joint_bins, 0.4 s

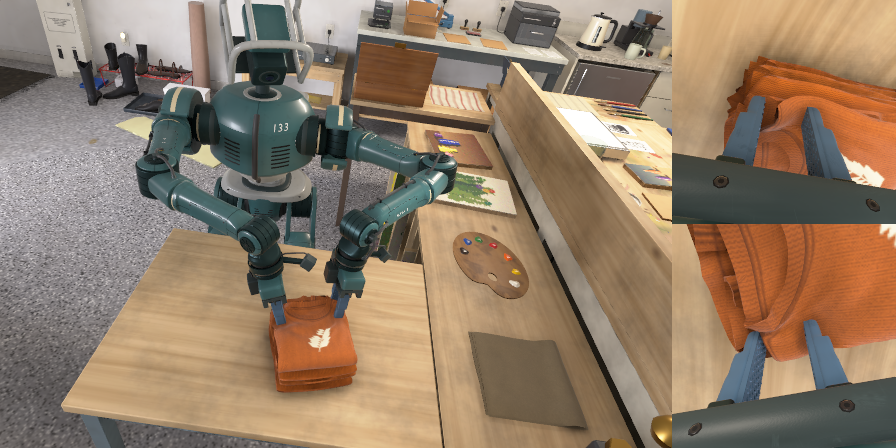R joints 93 -6 -90 52 -83 80 -46, 539 113 80, 4 22 -97, 97 23 9, 34. L joints 102 50 -101 96 96 -79 -33, 509 239 80, 12 -9 -99, 97 21 9, 33. Torso joints 265. Base. Camera 1148 157 802, -79 6 -61, -1 99 12

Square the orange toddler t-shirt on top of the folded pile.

129 134 127 141 125 123 135 72 129 132 128 136 124 131 133 69 128 128 128 128
